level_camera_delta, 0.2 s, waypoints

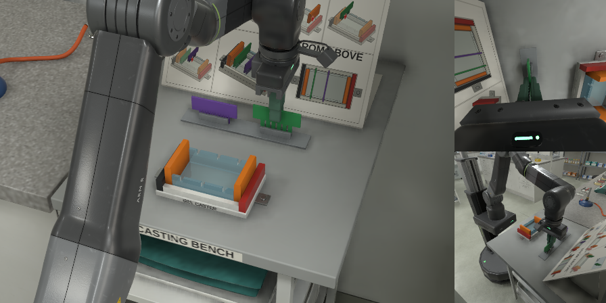R 80 760 990, 0 100 0, -35 0 -94, 3. Camera 815, -1 65 76, 100 1 0

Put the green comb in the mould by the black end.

R500488500500500500501
